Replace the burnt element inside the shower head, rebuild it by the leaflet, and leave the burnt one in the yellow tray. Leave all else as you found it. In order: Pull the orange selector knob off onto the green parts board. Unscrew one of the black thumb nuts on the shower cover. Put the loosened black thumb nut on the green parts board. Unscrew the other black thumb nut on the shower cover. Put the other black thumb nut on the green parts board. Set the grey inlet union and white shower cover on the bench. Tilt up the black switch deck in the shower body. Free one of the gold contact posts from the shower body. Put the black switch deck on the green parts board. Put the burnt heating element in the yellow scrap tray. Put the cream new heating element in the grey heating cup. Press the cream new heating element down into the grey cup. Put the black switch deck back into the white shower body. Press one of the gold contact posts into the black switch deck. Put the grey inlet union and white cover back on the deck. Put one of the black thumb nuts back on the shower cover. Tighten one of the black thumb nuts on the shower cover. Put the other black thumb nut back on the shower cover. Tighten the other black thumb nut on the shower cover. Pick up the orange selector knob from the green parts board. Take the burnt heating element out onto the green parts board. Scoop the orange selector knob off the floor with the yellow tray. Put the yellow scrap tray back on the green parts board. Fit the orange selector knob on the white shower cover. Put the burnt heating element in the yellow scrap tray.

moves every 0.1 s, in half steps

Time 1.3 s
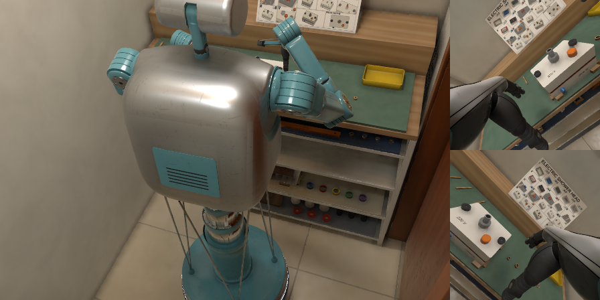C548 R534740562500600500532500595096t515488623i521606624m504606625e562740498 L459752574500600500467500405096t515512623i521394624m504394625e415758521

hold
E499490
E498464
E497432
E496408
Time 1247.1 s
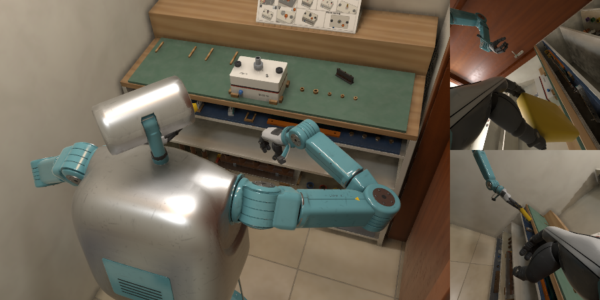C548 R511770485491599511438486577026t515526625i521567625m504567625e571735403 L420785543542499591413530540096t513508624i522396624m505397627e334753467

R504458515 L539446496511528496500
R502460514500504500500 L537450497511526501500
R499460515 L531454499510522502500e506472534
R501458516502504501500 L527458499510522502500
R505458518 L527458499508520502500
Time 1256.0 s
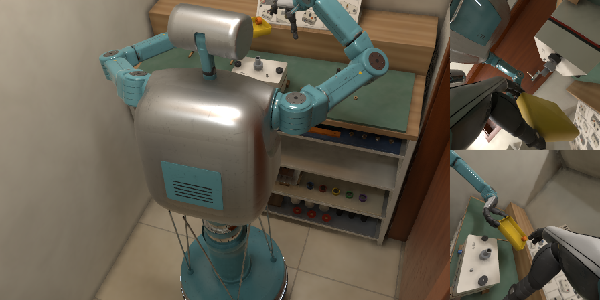C548 R530717584492599512453486587096t515476617i521619616m504620617e587713513 L485737609591487539461500592096t512507624i521396624m504396627e378731568

R480502523493502499500t500495496i500497502m500497502 L504500498500500496500
R480502522493502499500t500497498 L503498496
R480500523495500498500 L503500496
R480500523495500498500t500501501 L503500496499500498500
R480500523495500498500t500503502 L502500495
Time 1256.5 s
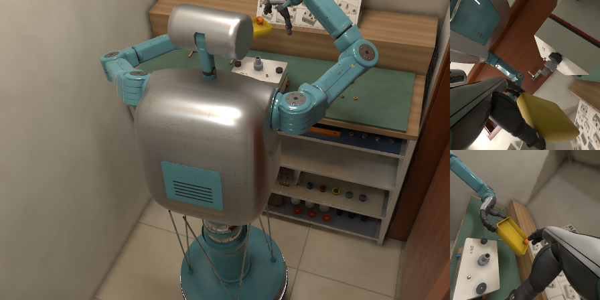C548 R525717590493600506453492588096t515474615i521616618m504617619e581711520 L486736608591486539461501592096t512507624i521396624m504396627e378732568

R479502524493502499500t500505503i500499501 L500500496499500498500
R480502526493502499500t500511504i500492503m500496501 L500500496501500497500
R480502526495502498500t500501501i500500501m500500501
R480502526495502498500t500498499i500501499 L501498497498500496500
R480500523495500498500t501496499m500502500 L503498496t500478503
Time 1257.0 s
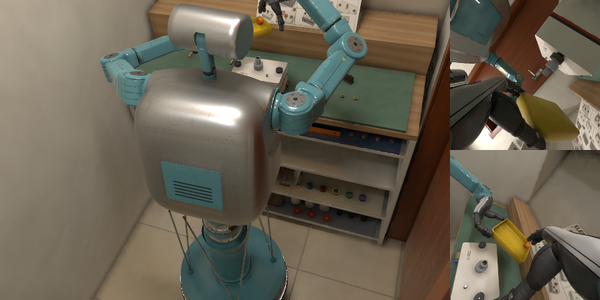C548 R520718596495600500455498589096t515478618i521615619m504616620e573708526 L486736607591484539461503592096t512507624i521396624m504396627e378733567

R480500523495500498500t500499500i500501499
R480502523495500498500 L502500499501500497500
R480502523493502499500 L501500497
R480502523493502499500 L501500497501500497500
R479502524495502498500 L503500496499500498500
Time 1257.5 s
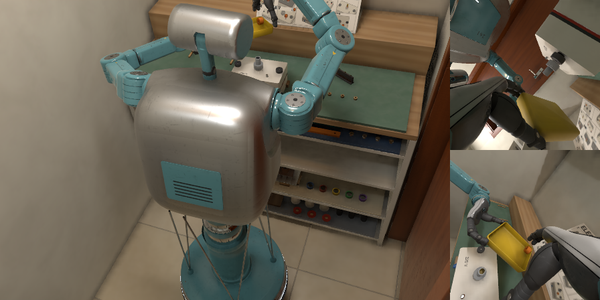C548 R515718602496600494455504589096t515478618i521616618m504616620e565704532 L486736607590483539461503592096t513507624i521396624m504396627e378734567

R479502524495500498500 L504500498498500496500
R480500526495500498500 L504500498
R480502528495500498500
R477512530 L503500496501500497500
R472520530
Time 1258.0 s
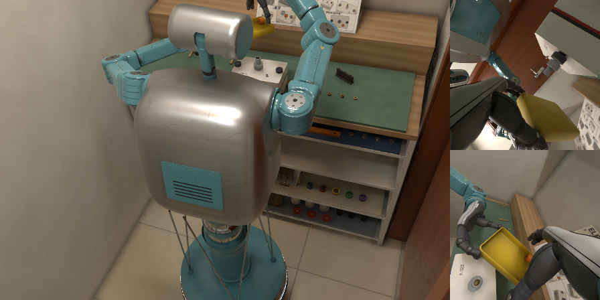C548 R509720609497599489455508589096t515478618i521616618m504616620e554701536 L487736606590481539461504592096t513507624i521396624m504396627e378735567

R468524530 L503500496499500498500
R470522529 L503500496499498498500
R476516523
R483510515 L500500500499500498500
R493506508 L500500500
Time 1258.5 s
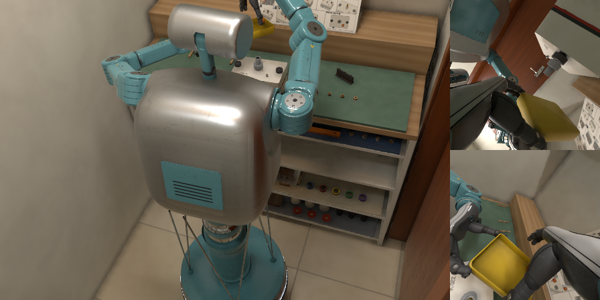C548 R503724615497599489455508589096t515478618i521616618m504616620e545701539 L487736606590480540460506592096t513507624i521396624m504396627e378736566

hold
R500500500
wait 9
R502502499 L500498500502500499500
R503502496503502501500 L500498500504500500500
R504504496506502504500 L500500500507500501500
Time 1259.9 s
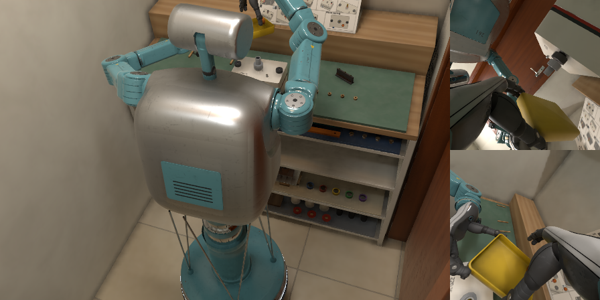C548 R503724615497599490456507589096t515478618i521616618m504616620e546702539 L487736606590480540460505592096t513507624i521396624m504396627e379736566

R504504496508500503500 L502500499508502503500
R504506496506500504500 L500500500508502503500
R502504495506500504500 L500500500508500503500
R504506494507500505500 L500500500508500503500
R504506494509500504500 L500500500508502503500
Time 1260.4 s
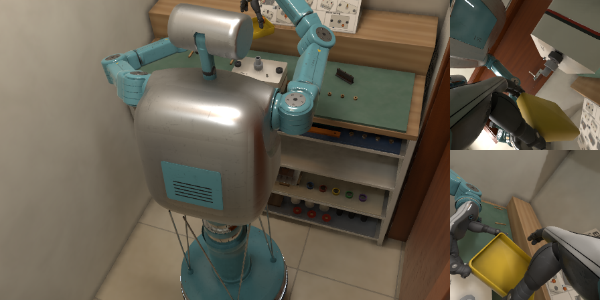C548 R504726614494600497456500590096t515478618i521616618m504616620e553706537 L488736605590479538461497592096t513507624i521396624m504396627e379735567

R504506494508502503500e527510491 L500500500508502503500
R502506495506502504500 L500500500507500501500
R502504495506500504500 L498498501505500502500
R503504496506500504500 L498498501506502504500
R503504496506500504500 L500500500506502504500
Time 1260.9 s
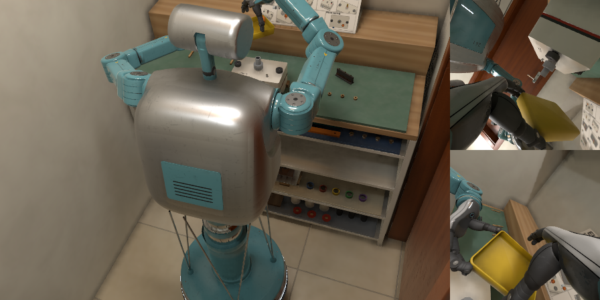C548 R505727613491599504457493590096t515478618i521616618m504616620e558710535 L487736605591479535462491592096t513507624i521396624m504396627e379734568

R501506497 L500500500505500502500
R500508500503500501500
R501512502 L500498500502500499500
R500518500
R497522499
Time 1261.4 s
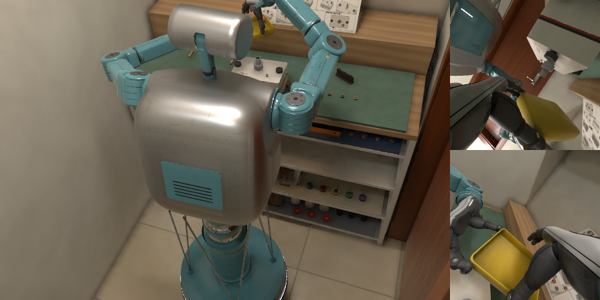C548 R505730613490599506457490590096t515478618i521616618m504616620e560712534 L487736605592479534463488592096t513507624i521396624m504396627e379733568

R496524500
R498524501
R500520500
R500516500
L500500500
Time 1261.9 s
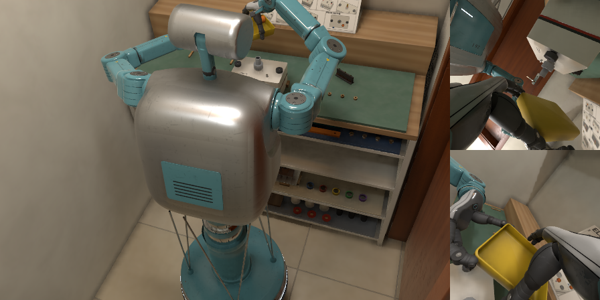C548 R504735613490599506457490590096t515478618i521616618m504616620e560716534 L488736605592479534463488592096t513507624i521396624m504396627e379733568

hold
hold
R500500500
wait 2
Rt500505503i500495504m500494504
Rt500511505i500490506m500488505
Rt500513506i500487507m500487505
Rt500513504i500485504m500488502
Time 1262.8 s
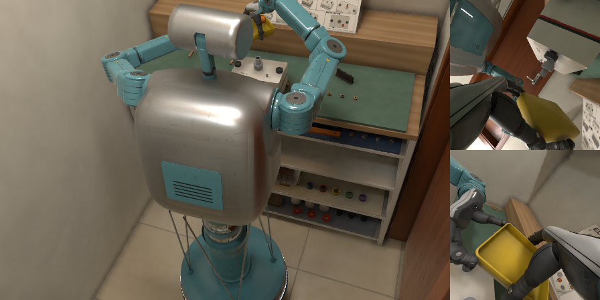C548 R504735613490599506457490590096t515486622i521608623m504606624e560716534 L487736605592479534463488592096t513507624i521396623m504396627e379733568

Rt500507502i500499500m500490501
Rt500499500m500494501
Rt500504501i500499501m500498501
Rt500515503i500489503m500494501
Rt501527505i499483505m500491501
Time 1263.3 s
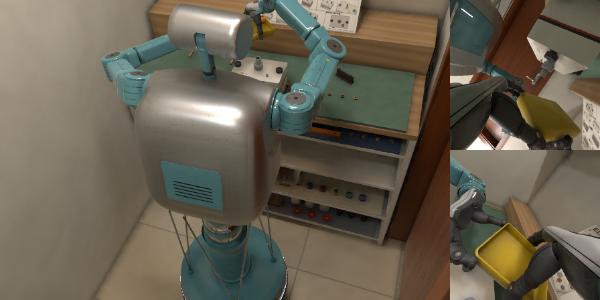C548 R504735613490599506457490590096t515489623i521605624m504602625e560716534 L487736605592479534463488592096t513507624i521396623m504396627e379733568

Rt501528504i499482504m500489500
Rt501530505i499480505m500486500
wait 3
R500500500500500500500
hold
hold
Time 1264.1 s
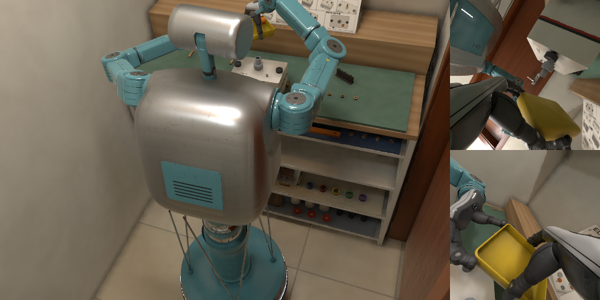C548 R504735613489599506457490590096t515487623i521605624m504601626e560716534 L487736605592479534463488592096t514507624i522396623m505396627e379733568

Lt498484502i501508502m500511501
Lt499495501i500503501m500504500
Lt500501500i500499500m500499500
Lt500501500i500499500m500499499
Lt500501500i500498500m500498499
Lt500501499i500498500m500498498
Lt500504498i500495499m500494496
Rt500532505i500482504 Lt500511494i500490495m499488492
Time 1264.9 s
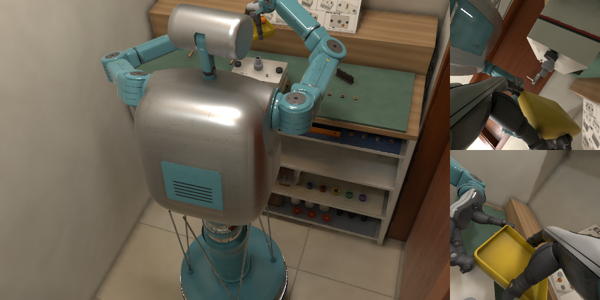C548 R504735613489599506457490590096t515488623i521604625m503601626e560716534 L487736605591479534463488592096t514512623i522389622m505391623e379733568

Lt499512494i499490493m499488493
Li499494496m500493496
Lt503505498i500499499m500499500
Lt502501500i500502501m500502502
Lt503500500
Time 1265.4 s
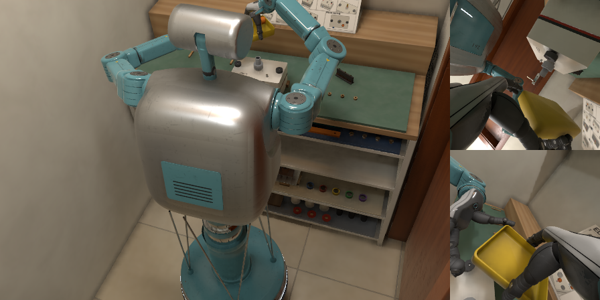C548 R504735613489599506457490590096t515488623i521604625m503601626e560716534 L487736605591479534463488592096t516523618i521383618m504383619e379733568

Lt499499500
R500500500
Lt499500500
hold
L494502496
L486504494
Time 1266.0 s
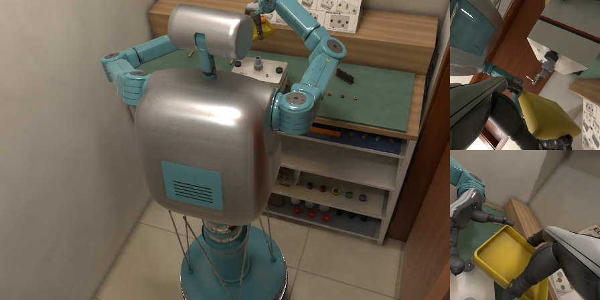C548 R504736613489599506457490590096t515488623i521604625m503601626e560716534 L487737605591479535462488592096t515522618i521384618m504383620e378733567

L478506491
L471506488
L469508487
L471506488
L475504490
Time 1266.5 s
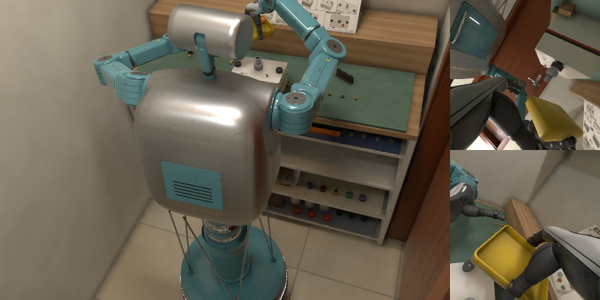C548 R504736613489599506457490590096t515488623i521604625m503601626e560716534 L480738602591479535462488592096t515522618i521384618m504383620e372733564

L480502492
L489502496
hold
hold
hold
R514500497500502500500t500533505i499483504m501487500 L495498498
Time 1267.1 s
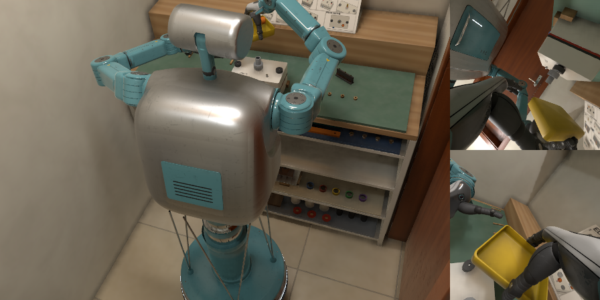C548 R504736613489599506457490590096t515488623i521604625m503601626e560716534 L478739601591479534463488592096t515522618i521384618m504383620e370733562

R530500494500506500500 L487498500
R548502489498510501500 L479498499
R558502486498512501500 L475498499
R564504485497512499500 L472498498
R566504484497512499500 L473498496
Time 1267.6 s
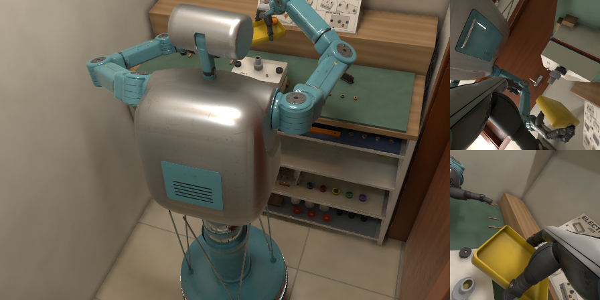C548 R517736610490599506465491593096t514488623i521605625m504601626e568718529 L472738601591479535463488592096t515522618i521384618m504383620e367732560

R566502484498512501500 L473498496
R568500484498512501500e538498469 L471498497
R567502482496512500500 L472496498
R564504481496514500500 L472496498
R562506484497514499500 L472498498
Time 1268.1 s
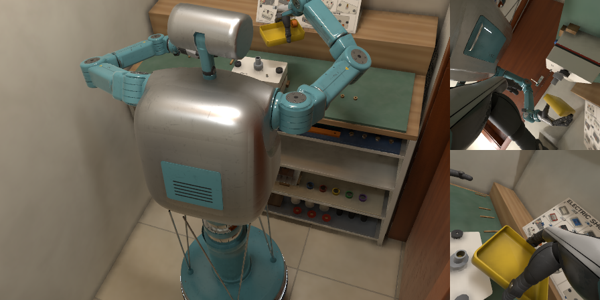C548 R534737606490599505476493597096t514488623i521605625m504601626e578718522 L465737600591479534463488592096t515522618i521384618m504383620e363729557

R563502486498512501500 L472496498
R562502484498512501500 L473496496
R563504482497512499500 L470496495
R563506482497512499500 L470496495
R562506484497512499500 L473498496
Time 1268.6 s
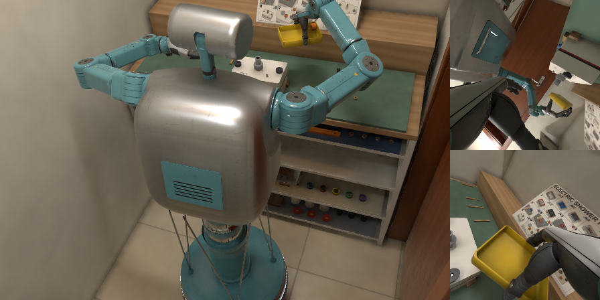C548 R550738602490599504486495599096t514488623i521605625m504601626e585719514 L458736599591479535462488592096t515522618i521384618m504383620e358727553

R561510487497514499500 L473498496
R561516487497514499500 L472496498
R560518485498512501500e523502470 L477494498
R560518485500512500500 L483496497
R558518486499512498500 L490498498
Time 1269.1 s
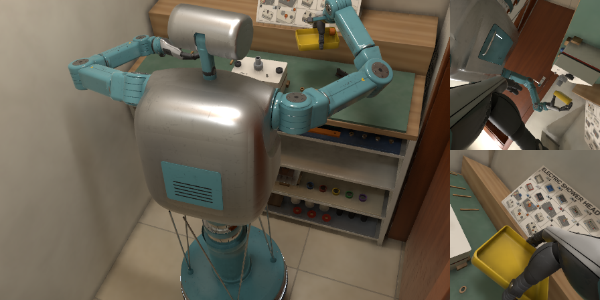C548 R566742598491599504498496600096t514488623i521605625m504601626e591720507 L451736599591479535463488592096t515522618i521384618m504383620e355725550

R558518486497512499500t501534505i499484504m501487500
R561518487497512499500
R563518491497512499500
R563520488499512498500
R563520486499512498500
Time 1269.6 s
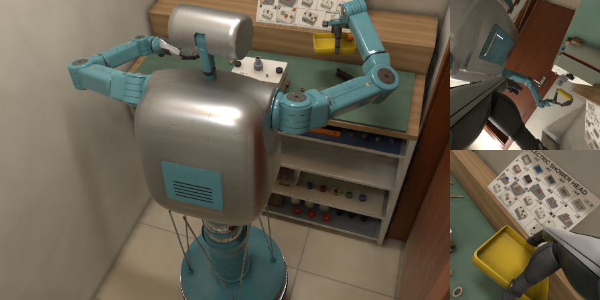C548 R582747595492600503509498600096t514488623i521605625m504601626e594722501 L451735599591479534463488592096t515522618i521384618m504383620e355725550

R562518484497512499500
R562518484498512501500
R560520485498512501500
R560520485499512498500
R559516484499512498500e507494483
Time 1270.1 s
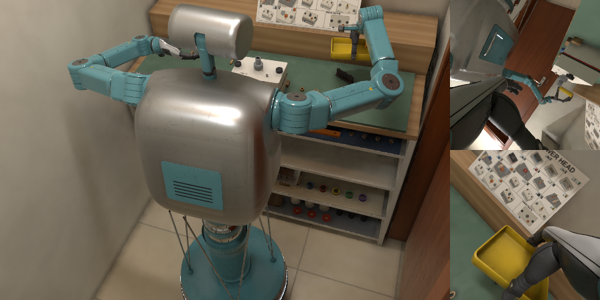C548 R597752591492600502519500598096t514488623i521605625m504601626e596723496 L451735599591479534463488592096t515522618i521384618m504383620e355725550

R561518483497512499500
R558524486499510498500
R554536491499508498500
R552538492499508498500
R554538491499508498500
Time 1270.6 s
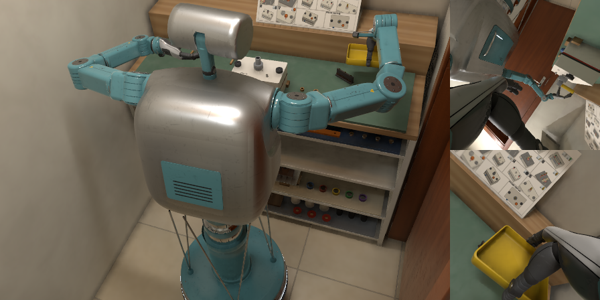C548 R612759588493600501528501596096t514488623i521605625m504601626e597723494 L451736599591479534463488592096t515522618i521384618m504383620e355725550

R552540487499508498500
R549540486501508497500
R549540486501508497500
R547540487499508498500
R536546495499506498500
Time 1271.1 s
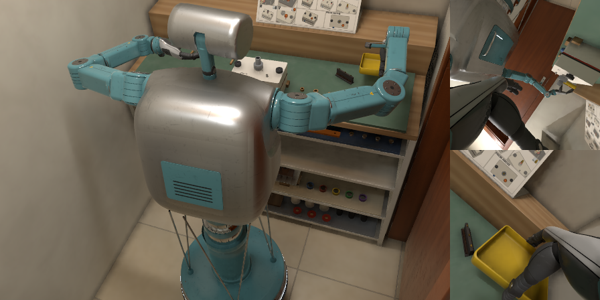C548 R626770584494600501535501594096t514488623i521605625m504601626e596726493 L451735599591479534463488592096t515522618i521384618m504383620e355725550

R523552502t502534505i498484504
R514548506501502497500
R510538506
R504522504499500498500
hold
